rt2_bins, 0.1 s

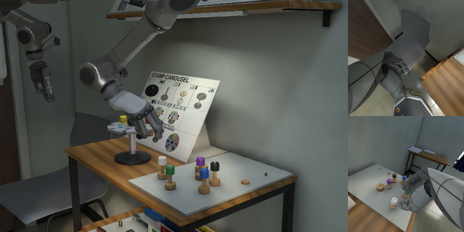R 474 -173 947, 39 1 -92, 15 -99 5, 33, tips 14 26 134, 26 76 135, 7 75 135, -11 43 71. L 392 375 1000, 9 -50 -86, -20 -86 47, 49, tips 13 -18 134, 26 -84 136, 7 -84 136, -11 -43 72. Base. Camera -112 -1048 1238, 59 77 -22, 79 -61 -1

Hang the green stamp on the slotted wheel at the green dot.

0 125 114 124 128 128 126 172 128 128 128 128 128 128 128 128 128 128 128 128 128 128 128 128 128 128 135 128 128 128 128 128 128 128 128 128 128 128 128 128 128 128
